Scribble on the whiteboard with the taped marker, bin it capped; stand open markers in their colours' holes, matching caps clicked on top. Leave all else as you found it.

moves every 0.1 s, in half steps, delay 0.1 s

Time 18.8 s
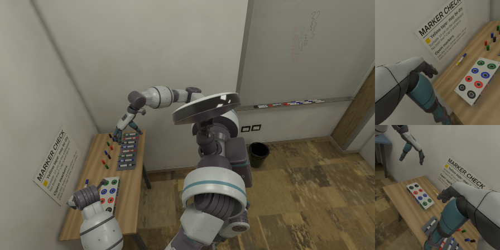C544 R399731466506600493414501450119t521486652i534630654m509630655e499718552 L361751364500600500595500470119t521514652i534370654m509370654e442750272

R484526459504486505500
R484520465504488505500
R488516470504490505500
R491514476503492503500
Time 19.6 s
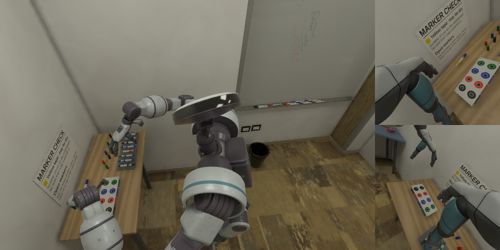C544 R393739453500600500422500437119t521486652i534630654m509630655e487727544 L361750364500600500595500470119t521514652i534370654m509370654e442750272

R500500500
hold
hold
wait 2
R502500499
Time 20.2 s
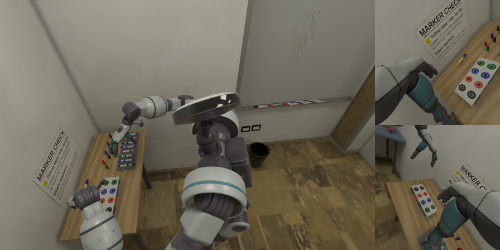C544 R393739453500600500423500437119t521486652i534630654m509630655e487727544 L361750364500600500595500470119t521514652i534370654m509370654e442750272

hold
hold
R499498498 L488506518500498500500t500499500i500501500m500501500
L475514540500494500500t500496501i500504501m500504500
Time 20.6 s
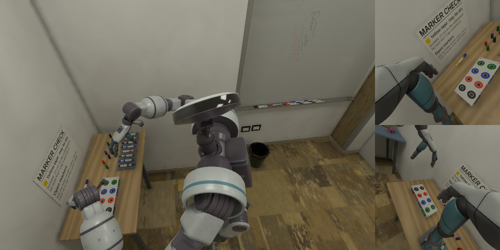C544 R393739453500600500422500437119t521486652i534630654m509630655e487727544 L361750365500600500595500470119t521514652i534370654m509370654e442750272

L459524565500490500500t500493501i500507501m500508500
R499502503 L448530582500486500500t500491501i500509501m500510500
L444530588500486500500t500490500i500510500m500511500
L444530588499486503500t500489500i500510500m500511500
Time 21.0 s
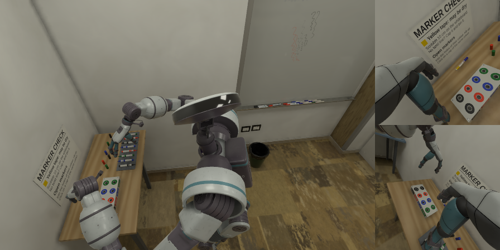C544 R393739452500600500422500437119t521486652i534630654m509630655e487727544 L351756379501600500598499478106t522505653i534379655m509379654e435753285

L444530588499486503500t500489500i500510500m500511500
L444532588501486502500t500489500i500511500m500511500
L442530589501486504500t500489500i500511500m500511500
L443532591500486504500t500489500i500511500m500511500e468492590
